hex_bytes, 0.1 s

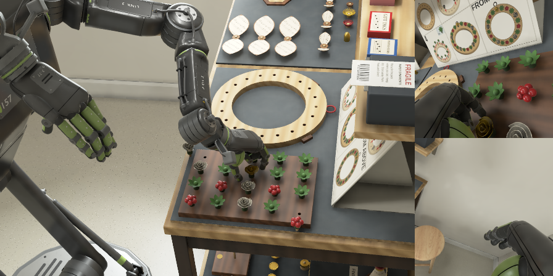R -273 718 802, 0 100 0, 90 0 -43, 96, tips 15 -12 123, 21 106 124, 4 106 125, -13 107 122, -28 104 102. L -7 1174 1143, 4 100 2, -88 5 -47, 30, tips 15 -16 124, 15 -78 125, 6 -44 74, -10 -40 66, -21 -39 60. Base. Camera 1217, -6 68 73, 100 9 0

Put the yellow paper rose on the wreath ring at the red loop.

800800800800800800000800800800800800800800800800800800800800800800800800800800800800B5F8047AF7FA80084E800800800800800800800800800800800800800
